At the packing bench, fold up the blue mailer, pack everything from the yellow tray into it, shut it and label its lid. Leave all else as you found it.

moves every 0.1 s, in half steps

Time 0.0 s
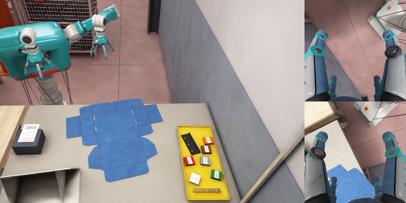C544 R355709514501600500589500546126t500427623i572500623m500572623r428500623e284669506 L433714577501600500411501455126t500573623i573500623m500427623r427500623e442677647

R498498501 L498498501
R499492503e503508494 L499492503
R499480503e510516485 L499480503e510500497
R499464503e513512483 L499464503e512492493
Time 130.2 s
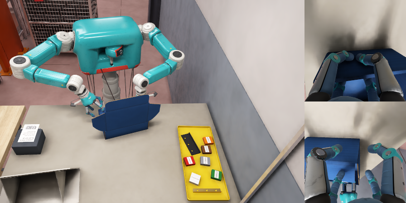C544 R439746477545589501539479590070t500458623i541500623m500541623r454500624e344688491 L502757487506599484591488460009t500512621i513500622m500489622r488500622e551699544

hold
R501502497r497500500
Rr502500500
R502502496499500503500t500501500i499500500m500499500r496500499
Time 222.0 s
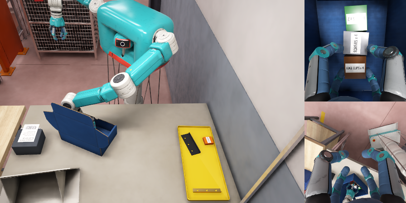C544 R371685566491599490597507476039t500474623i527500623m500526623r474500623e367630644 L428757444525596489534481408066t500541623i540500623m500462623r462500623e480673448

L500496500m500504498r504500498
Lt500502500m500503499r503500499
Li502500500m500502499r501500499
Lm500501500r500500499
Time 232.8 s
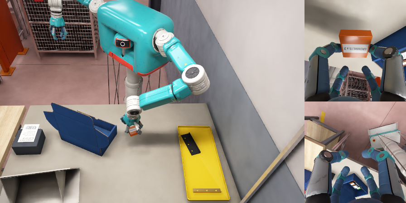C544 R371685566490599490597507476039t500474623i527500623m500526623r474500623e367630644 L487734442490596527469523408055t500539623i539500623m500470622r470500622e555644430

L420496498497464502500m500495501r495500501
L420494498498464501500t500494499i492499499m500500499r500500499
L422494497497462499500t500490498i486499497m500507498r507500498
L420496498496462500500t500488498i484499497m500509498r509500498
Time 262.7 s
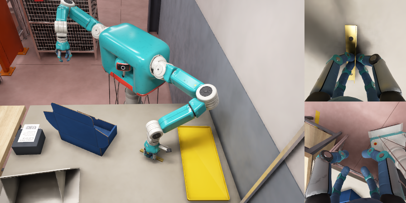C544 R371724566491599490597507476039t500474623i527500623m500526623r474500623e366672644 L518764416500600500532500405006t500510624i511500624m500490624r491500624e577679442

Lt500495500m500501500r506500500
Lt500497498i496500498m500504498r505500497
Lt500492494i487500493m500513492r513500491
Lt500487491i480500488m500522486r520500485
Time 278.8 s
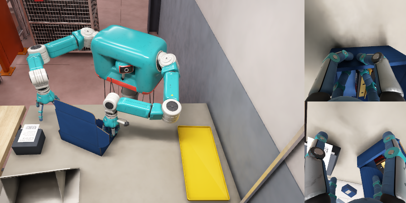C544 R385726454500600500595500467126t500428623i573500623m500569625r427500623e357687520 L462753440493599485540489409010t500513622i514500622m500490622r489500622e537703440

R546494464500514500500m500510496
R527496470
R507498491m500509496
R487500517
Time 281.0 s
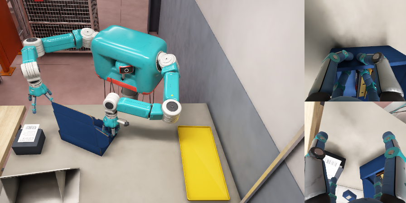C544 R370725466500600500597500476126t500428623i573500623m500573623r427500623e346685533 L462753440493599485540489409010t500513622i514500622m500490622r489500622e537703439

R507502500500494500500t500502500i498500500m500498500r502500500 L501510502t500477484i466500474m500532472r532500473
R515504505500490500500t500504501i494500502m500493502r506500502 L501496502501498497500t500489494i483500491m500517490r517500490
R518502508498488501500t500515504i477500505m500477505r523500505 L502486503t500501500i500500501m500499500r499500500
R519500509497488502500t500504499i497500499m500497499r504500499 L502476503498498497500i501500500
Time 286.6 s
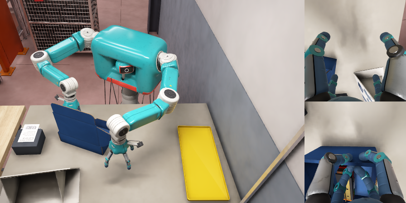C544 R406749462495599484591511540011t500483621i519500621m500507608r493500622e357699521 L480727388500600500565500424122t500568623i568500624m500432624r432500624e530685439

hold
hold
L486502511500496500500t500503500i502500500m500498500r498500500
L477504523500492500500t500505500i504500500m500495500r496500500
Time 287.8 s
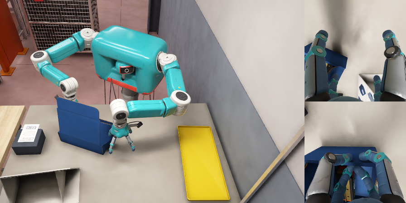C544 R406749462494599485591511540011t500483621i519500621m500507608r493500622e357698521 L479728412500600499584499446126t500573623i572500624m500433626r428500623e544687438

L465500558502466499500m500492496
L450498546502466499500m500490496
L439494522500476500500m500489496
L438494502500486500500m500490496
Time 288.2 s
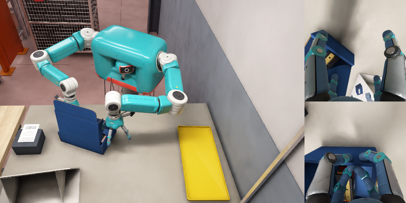C544 R406749462494599484591512540011t500483621i519500621m500507608r493500622e357698521 L470728422500600499594500467126t500573624i572500624m500431624r428500623e538686438

L457498495m500490496
L485498495500498500500m500491496
L517500501
L542500508m500494497
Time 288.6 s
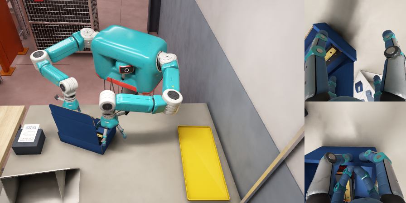C544 R406749462495599484591511540011t500483621i519500621m500507608r493500622e357698521 L467728422500600499595499470126t500573623i572500624m500425622r428500623e536686438

L554502512
L557502510502502499500m500497499
L566500501502510499500m500499500
L569498492502516499500m500502501
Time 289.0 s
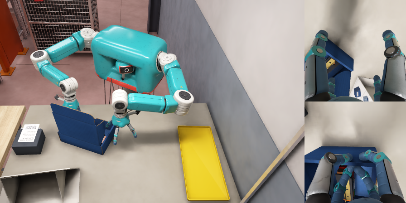C544 R406749462494599484591511540011t500483621i519500621m500507608r493500622e357698521 L480728424500600499594500467126t500573623i572500624m500421621r428500623e550686439

L559498486502518499500m500505502
L545498485500516500500m500505502
L522498490500508500500m500504502
hold
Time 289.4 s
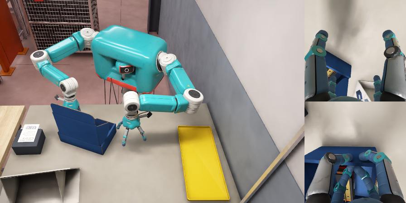C544 R406749462494599484591512540011t500483621i519500621m500507608r493500622e357698521 L491728422500600499590500457126t500573623i572500624m500426623r428500623e559686441

hold
hold
R493514500t500519488i473500482m500490500r527500477 L495498496500508504500t500498500i499500500m500502500r501500500
R496502500t500507497i490500496m500496501r511500494 L494496494499516510500t500493502i490500503m500510503r510500503
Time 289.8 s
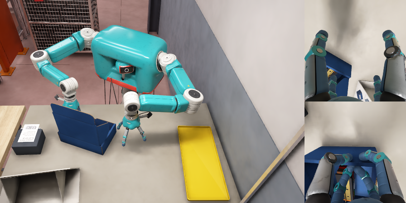C544 R406749462494599485591511540011t500483621i519500621m500507608r493500622e357698521 L490727422499600500589501455126t500572624i572500624m500428624r428500624e559686441

R496494500t500499500i501500500m500499500r499500500 L494494494499518514500t500497500i497500500m500503500r503500500
R495486503 L495492499499520514500t500495501i492500502m500508502r508500502
R496480505t500499499i501500499m500501500r499500499 L496494500498520515500t500485502i477500503m500523503r523500503
R498476504t500501499i499500499m500500499r501500499 L495494499498520515500t500498499i500500498m500501498r501500498
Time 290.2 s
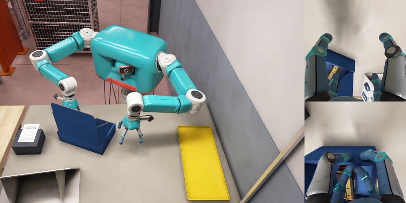C544 R405747462494599486591511539013t500481622i522500622m500507609r491500623e357696521 L489727421488599500581510442111t500563625i561500626m500439626r439500626e563687442

R498468504501496502500t500495500i505500500m500510506r490500499 L496494498499520514500t500501498i504500497m500496497r496500497
R495462508502492503500t500493501i506500501m500516510r484500500 L496494498499520514500t500503497i508500496m500493496r492500496
R487456513501492502500t500486501i515500501m500526512r474500499 L496494498498520515500t500498499i501500498m500499498r499500498
R473454518502492499500t500495501i506500501m500516509r486500501 L496494498498520515500t500494499i498500499m500503499r503500499
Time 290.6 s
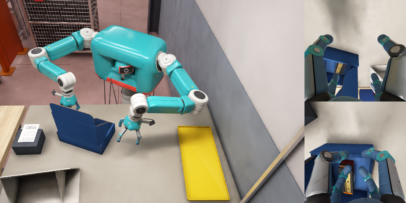C544 R403740463494599486589512543036t500473622i528500623m500522618r477500622e355692522 L487726420477597501569517430110t500562623i562500623m500439623r438500623e566689444

R456460524500494496500t500493501i507500501m500515505r489500501 L496492498499520514500t500495500i496500500m500504500r504500500
R437468528495498491500t500495500r494500501 L495494496498518513500t500494501i493500501m500508501r507500501
R422468532492498486500t500494500i504500500r494500500 L494494497499520514500t500484501i477500501m500523501r523500501
R416464531493496483500t500496500r496500500 L495494499498520515500t500499500i496500500m500505500r504500500
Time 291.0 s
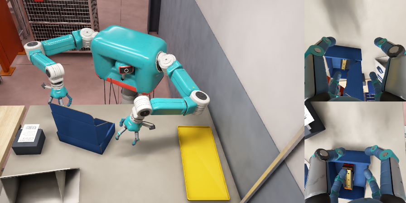C544 R390732469500599483589508546057t500465623i535500623m500536623r465500623e345689534 L486725419467594505556523420091t500553624i553500624m500448624r448500624e568690444

R429466509492490479500t500496500i504500500m500502500r496500500 L496494498498520515500t500502499i499500499r500500499
R448470487494484474500m500502500 L496494498499520514500t500504499i503500499m500496499r497500499
R464476470494480471500 L495496496499520514500t500499499
R476482463496478470500t500498500i502500500m500502500r498500500 L495494496498520515500t500495500i496500500m500503500r504500500
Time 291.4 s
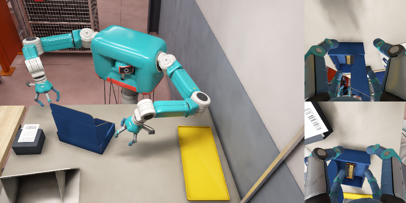C544 R378725467521596479583494555063t500462623i538500623m500538623r462500623e340690544 L485724418458590509540528413089t500553623i550500624m500450623r450500623e570693445

R483484459496478470500t500499500 L496494498498520515500m500504500r504500500
R484482458494478471500t500499500 L496494498499520514500t500487499i483500498m500517498r517500498
R483482459495478473500i501500500r499500500 L495494496498518513500t500496500i496500500m500504500r504500500
R482484457495480473500t500499500i501500500m500501500r499500500 L495494496498518513500t500497500i497500500m500502500r502500500
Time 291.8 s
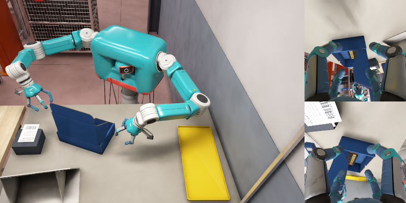C544 R375722458545587482569478569065t500461623i539500623m500539623r461500623e344693537 L483723417450585515523530407069t500543623i540500623m500460623r461500623e570695445

R491484442495482475500 L496494498498518513500t500499500
R500486430495484480500 L497496499500514512500t500496500i499500500m500501500r501500500
R512490430496490489500 L497496499501510509500t500494500i491500499m500510499r510500499
R518496443 L496496498499508505500t500498500i499500500m500502500r501500500
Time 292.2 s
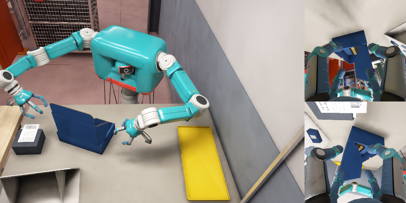C544 R375720443560579486557470577066t500460623i540500623m500539623r460500623e356692521 L482722416445581520511531405067t500541623i540500623m500460623r460500623e569697445

R512498470 L482494490499510505500r499500500
R504498491498502501500 L465494476500510507500
L451496468499506505500
L451496468
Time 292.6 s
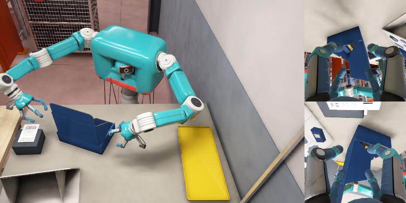C544 R376720439560579485557471577066t500460623i540500623m500539623r460500623e360690517 L475722411443579523503531405066t500540623i540500623m500461623r460500623e560698442

L473496481
L492496495500500500500
hold
hold
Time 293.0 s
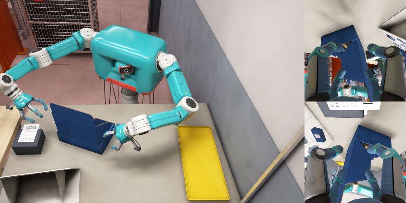C544 R376720439560579485557471577066t500460623i540500623m500539623r460500623e360690517 L471722409443579524503531405066t500540623i540500623m500460623r460500623e556698441

R499498503
hold
L502496503
L505496504
L505496504
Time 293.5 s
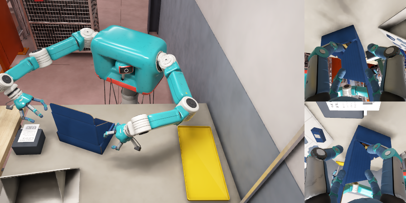C544 R376720439560579485557471577066t500460623i540500623m500539623r460500623e360690517 L472722409443579523503531405066t500540623i540500623m500460623r460500623e556698441

hold
hold
R524498493 L477496512
R549498485502498499500 L452498521
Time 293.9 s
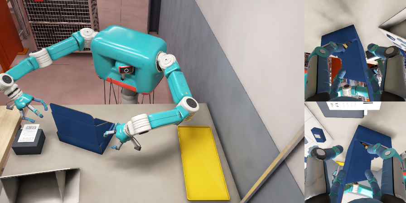C544 R378720439560579485557471577066t500460623i540500623m500539623r460500623e360691517 L470722410443579523503531405066t500540623i540500623m500460623r460500623e555698441

R559500482e522500482 L442498523
R558500484e514498489 L442500523
R551502496497500502500 L446500527496498500500
R543506510489500504500m500501501 L456502531492498502500
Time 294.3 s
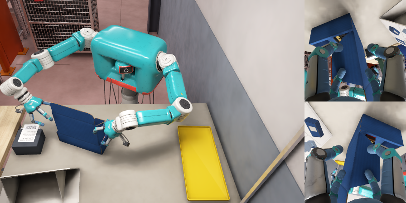C544 R390721435560579486557471577066t500460623i540500623m500539622r460500623e363691515 L457722415443579522503529404066t500540623i540500623m500461623r460500623e547698439

R528514523480500505500 L477510537484498505500m500499500
R518518531472500507500m500502501 L499518538476500507500
R512520532468500509500m500502501 L510520536470500508500
R511522531467500510500 L509522532467500510500
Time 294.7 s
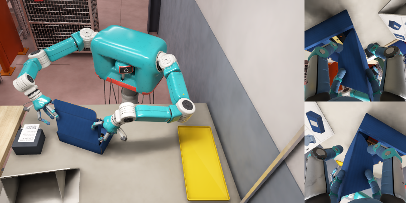C544 R395725441555578470558490581066t500460623i540500623m500540623r460500623e352699526 L455725422439579509503513401066t500540623i540500623m500460623r459500623e554701441

R509524527467500510500m500502500 L509526527465500511500m500498500r501500500
R507524524467498510500 L508530525464500510500
R508526521467498510500 L508530521464500510500m500499501r502500500
R505526520467500510500 L507528519465500511500r503500500
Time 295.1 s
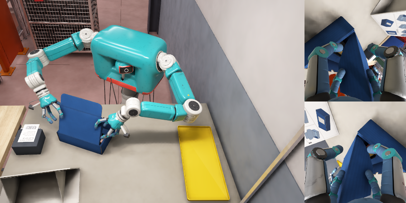C544 R396730445549572451557516581068t500460623i540500623m500541623r459500623e346706538 L457731427432573488502486401068t500540623i540500623m500459623r457500623e563705444

R504524519467500510500 L508526518467500510500r504500500
R503524517467500510500 L509526515466498509500
R502522515466500509500m500499500 L510526513464498510500r505500500
R502520515468500509500r502500500 L509524511464500510500
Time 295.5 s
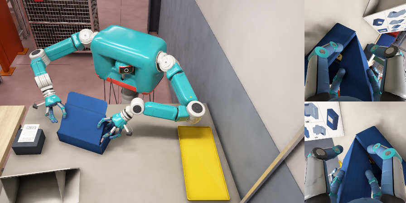C544 R396736448544561434555540573068t500460623i540500623m500541623r459500623e342713549 L458736430427561470505461408068t500540623i540500623m500459624r457500623e569712448

R502516515473500509500 L507520512470500508500m500501500r506500500
R503510512478500506500 L507516508478500506500r507500500
R501504506488500503500r503500500 L505508504488500503500
Lm500501499r508500499
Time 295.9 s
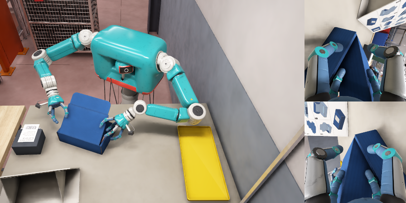C544 R396738450542552425553553566067t500460623i540500623m500540623r459500623e342718555 L459739432423551461507447416067t500540623i540500623m500459624r457500624e572719452

Lr508500499
Lr508500499
Lr509500499
hold
R501496502m500499500
Lr509500498
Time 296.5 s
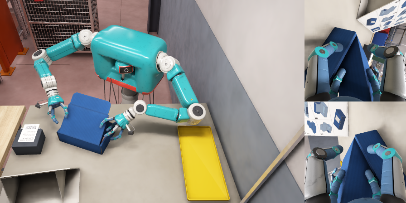C544 R396738450542552425553553566067t500460623i540500623m500540623r461500623e342718555 L459739432423551461507446416067t500540623i540500623m500460623r458500624e572719452

hold
Lr509500498
Rr499500500 Lm500500501
hold
